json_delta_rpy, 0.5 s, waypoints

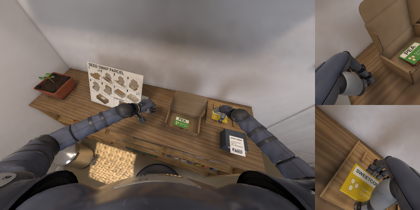R 484 -422 879, 0 -2 -100, 95 -32 1, 68, tips 16 5 124, 21 88 125, 4 88 125, -12 88 121, -27 85 109. L 481 29 937, 8 -29 -95, -76 60 -25, 0, tips 12 -50 121, 21 -47 124, 5 -53 125, -13 -50 121, -28 -53 109. Base. Head 0 56. Camera 121 0 1548, 56 0 -83, 0 -100 0

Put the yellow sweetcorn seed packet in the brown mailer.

{"right": {"position": {"x": -39.8, "y": 14.5, "z": 46.3}, "rotation": {"roll": 0.5, "pitch": 0.7, "yaw": 5.8}, "grip": 0.55, "thumb": {"thumb_x": -0.1, "thumb_y": 11.4, "thumb_z": -0.1}, "index": {"index_x": -0.1, "index_y": -5.6, "index_z": 0.1}, "middle": {"middle_x": 0.0, "middle_y": -3.2, "middle_z": -0.3}, "ring": {"ring_x": -0.5, "ring_y": -1.8, "ring_z": 0.0}, "little": {"little_x": -0.5, "little_y": 0.0, "little_z": -0.2}}, "left": {"position": {"x": 0.2, "y": 0.0, "z": 0.2}, "rotation": {"roll": 0.0, "pitch": 0.0, "yaw": 0.2}, "thumb": {"thumb_x": 8.3, "thumb_y": -29.4, "thumb_z": -19.3}, "index": {"index_x": -1.9, "index_y": 18.3, "index_z": -10.6}, "middle": {"middle_x": 0.1, "middle_y": 11.6, "middle_z": -6.6}, "ring": {"ring_x": 0.0, "ring_y": -0.2, "ring_z": 0.1}, "little": {"little_x": 0.2, "little_y": -0.6, "little_z": 0.0}}, "base": {"forward": 0.1, "left": 0.0, "turn_left": 0.1}, "head": {"pan": 0.7, "tilt": -0.1}}
